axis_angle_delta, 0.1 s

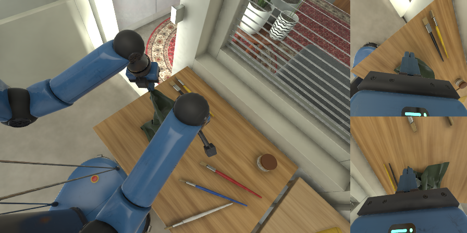R 513 -110 136, 25 0 -97, -97 0 -25, 2. L 513 117 137, 26 1 -96, 68 -71 18, 2. Base. Camera 293 -200 679, 35 27 -90, 76 -65 9

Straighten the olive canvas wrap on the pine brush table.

right position: 0.0 0.0 0.2; rotation: 0.09 -0.90 0.43 0.1; gripper: 0.0
left position: 0.0 0.0 0.2; gripper: 0.2
